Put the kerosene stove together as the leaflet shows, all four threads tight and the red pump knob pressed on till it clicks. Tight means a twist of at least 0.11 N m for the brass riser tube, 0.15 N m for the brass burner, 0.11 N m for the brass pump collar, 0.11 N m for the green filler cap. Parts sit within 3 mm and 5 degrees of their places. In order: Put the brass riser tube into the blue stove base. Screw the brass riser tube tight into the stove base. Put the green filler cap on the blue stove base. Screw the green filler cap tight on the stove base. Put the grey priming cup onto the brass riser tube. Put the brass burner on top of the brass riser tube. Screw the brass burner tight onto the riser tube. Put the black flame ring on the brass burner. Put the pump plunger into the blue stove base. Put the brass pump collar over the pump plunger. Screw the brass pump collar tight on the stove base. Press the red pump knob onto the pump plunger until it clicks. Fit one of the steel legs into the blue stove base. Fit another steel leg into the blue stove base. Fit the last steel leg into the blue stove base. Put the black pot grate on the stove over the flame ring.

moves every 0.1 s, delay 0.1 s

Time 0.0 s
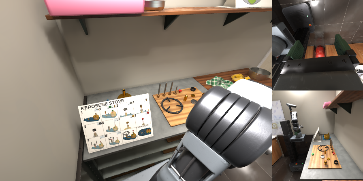C539 R604613327500600500593500536094e539539278 E479539

hold
E508510
E526536
E549568
E566592
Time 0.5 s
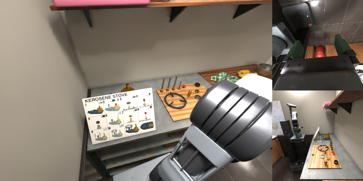C546 R612610319500600500596500528094e543536276 E484546

E570597
E558580
E536549
hold
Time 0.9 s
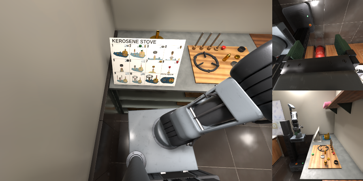C567 R632604294500600500600500502094e554530270 E499567

hold
hold
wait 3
R500499500
R500495500e500495500
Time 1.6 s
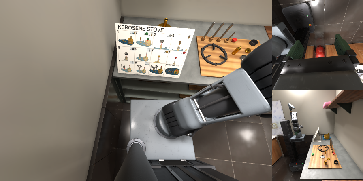C568 R633603292500600500600500500094e554529270 E500569

R500487500e500487500
R500480500e500481500
R500475500e499479500
R500474500e499479500
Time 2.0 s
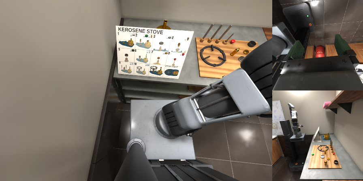C568 R633602292500600500600500500094e554528270 E500569

R500478500e500480500
R500481500e500480500
R500481500e500480500
R500480500e500480500
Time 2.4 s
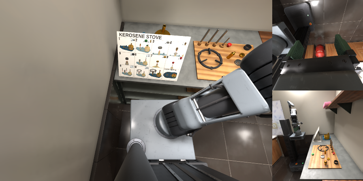C568 R633602292500600500600500500094e554528270 E500569

R500480500e500480500
R500481500e500480500
R500484500e501480500
R500491500e502484501
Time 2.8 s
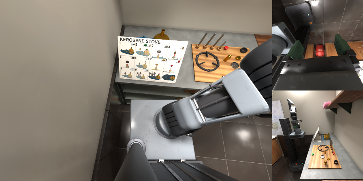C568 R633602292500600500600500500094e554528270 E500569

hold
hold
hold
hold
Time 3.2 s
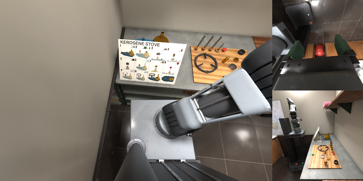C568 R633604292500600500600500500094e554529270 E500569

hold
E495500
E480498
E458495
E432491
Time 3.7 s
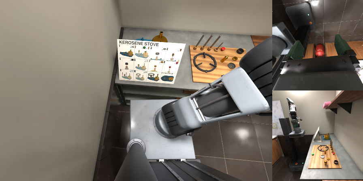C568 R630603297500600500600500505094e553530272 E497568

E406488
E382485
E362482
E346480
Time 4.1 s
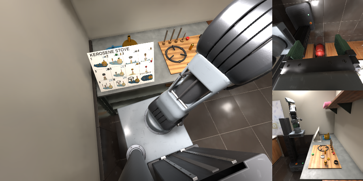C565 R594604343500600500589500545094e534530289 E473565

E333478
E326478
E325478
E330478
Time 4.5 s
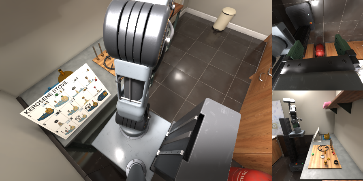C559 R499606376500600500537500593094e490532295 E432560

E339479
E353481
E370483
E392486
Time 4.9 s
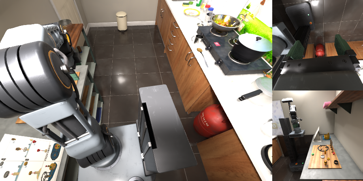C554 R408607340500600500469500595094e453533272 E392555

E417489
E445493
hold
hold
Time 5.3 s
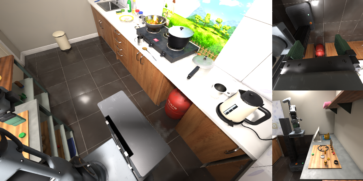C552 R376608300500600500438500578094e442534252 E371552

hold
hold
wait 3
B500500501
B499500504
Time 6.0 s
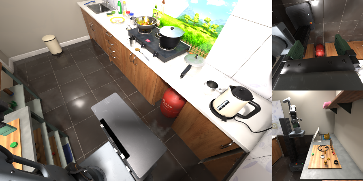C551 R375608297500600500436500577094e442534251 E370552

B498500509
B498500515
B497500519
B496500524
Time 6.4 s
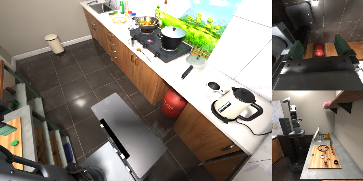C552 R375608297500600500436500577094e442534251 E370552

R500500500 B495500529
B495500534
B494500537
R500500499 B493500542
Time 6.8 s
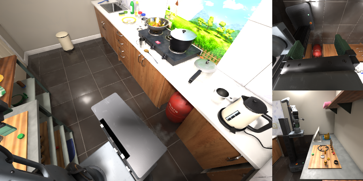C551 R375608297500600500436500577094e442534251 E370552

B492500546
B492500551
B491500554
B490499558
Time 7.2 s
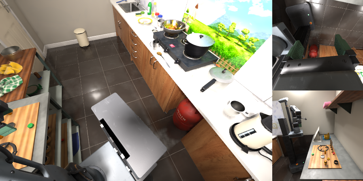C551 R375608296500600500436500577094e442534250 E370552

B489499562
B489499565
B489499567
B488499571
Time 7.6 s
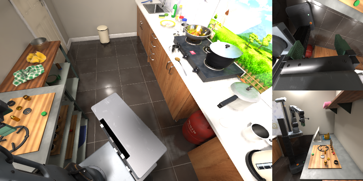C551 R375608296500600500436500577094e442534250 E370552

B488499573
B487499577
R499500499 B487499579
B486499581
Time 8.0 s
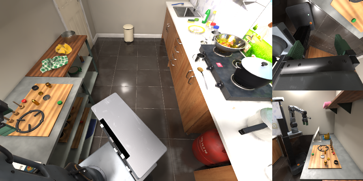C551 R375608296500600500436500577094e443534250 E370552

B486499582
B486499584
B486499584
B486499586
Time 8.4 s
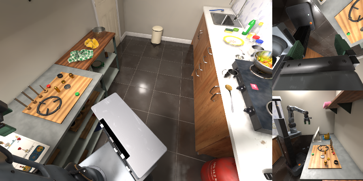C551 R375608296500600500436500577094e443534250 E370552

B486498586
B485498587
B485498586
B486498585
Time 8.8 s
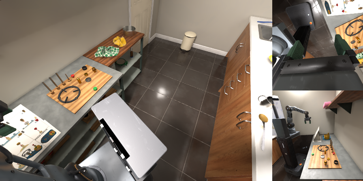C551 R375608296500600500436500577094e443534250 E370552

B486498585
B486498584
B486498583
B487498581
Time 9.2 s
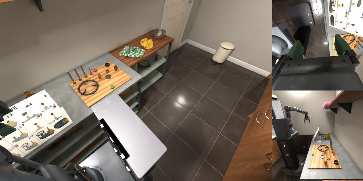C552 R374608296500600500436500577094e442534250 E370552

B487498578
B487498577
B487498575
B488498572
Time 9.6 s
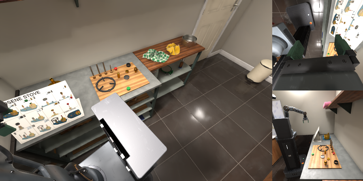C552 R374608296500600500436500577094e442534250 E370552

B489498569
B489498567
B490498564
B490498561
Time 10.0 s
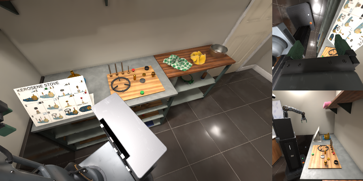C551 R375608296500600500436500577094e442534250 E370552

R500500500 B491498557
B491499553
B492499549
R500500501 B493499546
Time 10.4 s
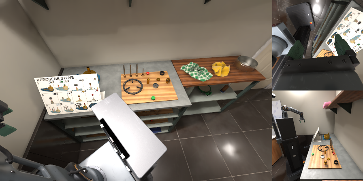C551 R375608296500600500436500577094e442534250 E370552

B494499543
B494499538
B495499534
B496499529
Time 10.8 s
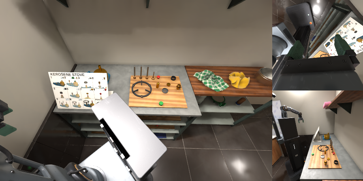C551 R375608297500600500436500577094e442534251 E370552

B497499524
B497499520
B498499516
B499499510
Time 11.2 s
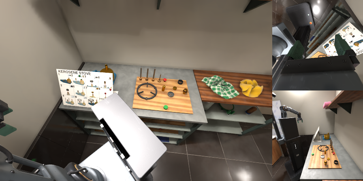C551 R375608297500600500436500577094e442534251 E370552

R500500500 B499499505
B494499502
B481499501
B467499496
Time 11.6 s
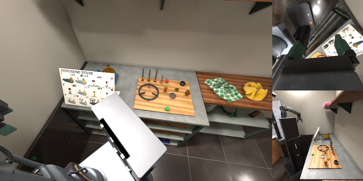C551 R375608297500600500436500577094e444534252 E370552

B461500489
B466500486
B479500487
hold
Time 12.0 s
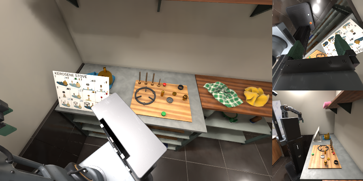C552 R375608296500600500436500577094e442534251 E370552

B499500492
B499500496
B498500496
B497500492
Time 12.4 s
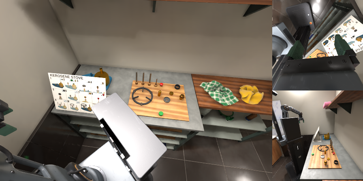C551 R375608297500600500436500577094e442534251 E370552

B496500490
B495500487
B494500485
B494500483
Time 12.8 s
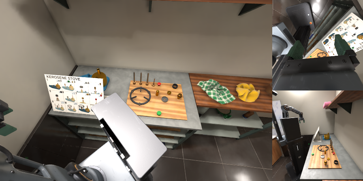C552 R375608297500600500436500577094e442534251 E370552

B494500482
B493500482
B493500483
B493500482
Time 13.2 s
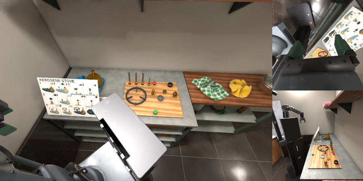C551 R375608297500600500436500577094e442534251 E370552

B494500482
B494500483
B494500484
B494500486
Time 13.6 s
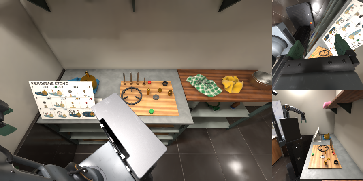C551 R375608297500600500436500577094e442534251 E370552

B495500487
B496500489
B497500491
B497500494
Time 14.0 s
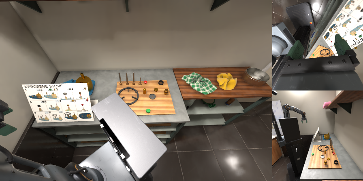C552 R375608297500600500436500577094e442534251 E370552

B498500497
hold
hold
hold
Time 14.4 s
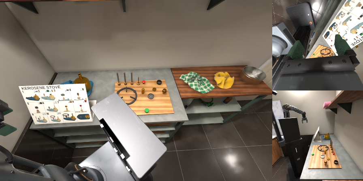C551 R375608297500600500436500577094e442534251 E370552

hold
B500500500
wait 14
E506501
E527502
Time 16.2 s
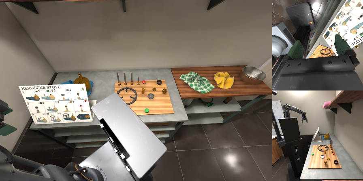C552 R375608297500600500436500577094e442534251 E370552

E558505
E590507
E610509
E612509
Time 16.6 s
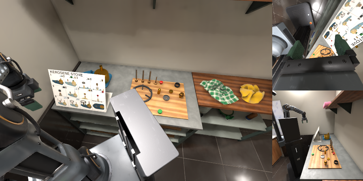C553 R402608334500600500464500593094e451534269 E389554

E593507
E560505
hold
hold
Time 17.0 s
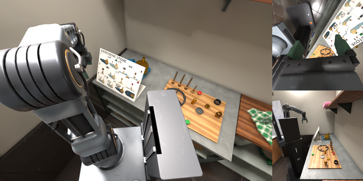C555 R440607361500600500495500600094e466533284 E407555

hold
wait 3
B500500499
B498500491
B495500476
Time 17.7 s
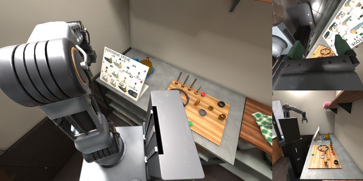C555 R442607361500600500496500600094e467533284 E408555

B492500457
B489501443
R501500501 B487501436
B487501437
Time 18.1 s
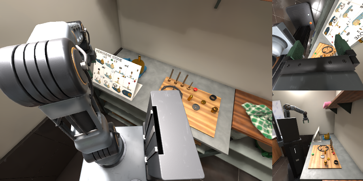C555 R442607362500600500496500600094e467533285 E408555

B489501444
B491500456
R499500499 B494500474
B495500490
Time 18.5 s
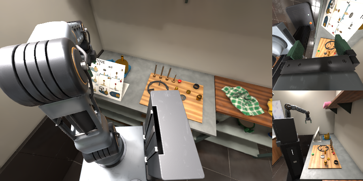C555 R442607362500600500496500600094e466533284 E408555

B487500492
B472501482
B458501469
B450502462
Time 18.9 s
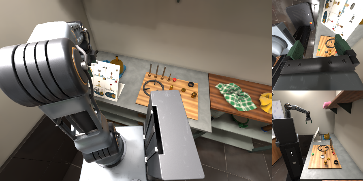C555 R442607362500600500496500600094e470533284 E408555

B448502461
B453502465
B463501475
B478501485
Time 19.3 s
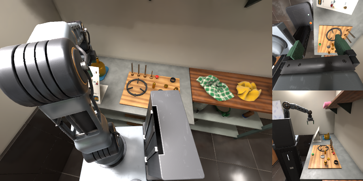C555 R442607362500600500496500600094e467533284 E408555

B489501495
B485501497
B475501494
R504499500 B470501492
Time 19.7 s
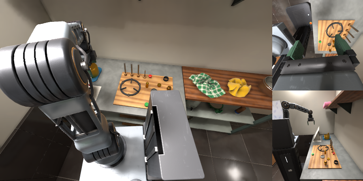C555 R442607362500600500496500600094e469533284 E408555

B478501494
hold
B499500501
B499500501
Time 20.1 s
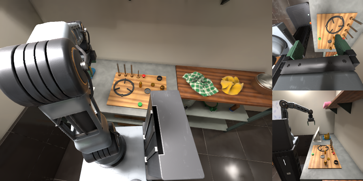C555 R442607361500600500496500600094e466533284 E408555

B497500499
B496500498
B496500498
B495500498
